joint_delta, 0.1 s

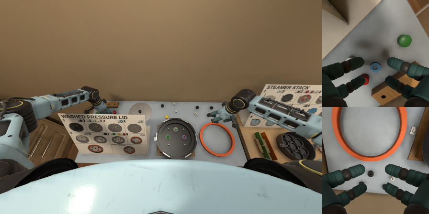R joints 30 77 -58 115 67 -71 -58, 368 -342 136, 0 0 -100, -12 99 0, 29, tips 19 -23 109, 19 22 109, -19 22 109, -19 -23 109. L joints 64 51 -105 65 87 -55 -114, 464 401 33, -6 5 -100, 67 74 0, 33, tips 19 25 109, 19 -25 110, -19 -25 110, -19 25 110. Torso joints 906. Base. Head 0 60. Camera 120 0 729, 49 0 -87, 0 -100 0

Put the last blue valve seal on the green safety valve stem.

R500500500500500500500501t500501500i500500500m500500500r500500500 L464459505433507525465501t500500500i500500500m500500500r500500500 B500500500
